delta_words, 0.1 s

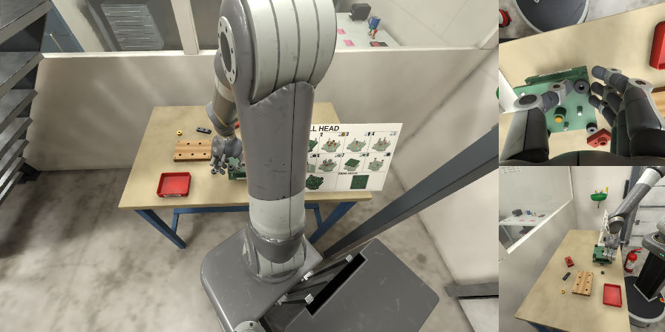R -77 671 470, 0 100 0, -98 0 22, 31, tips 0 -28 175, 30 25 177, 0 26 178, -30 25 178. Base. Head -36 55. Camera 795, 0 82 57, 100 0 0

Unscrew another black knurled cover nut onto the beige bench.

R right 1 cw 25 open 1t500500500i500500499m500500500r500501500 B500500500
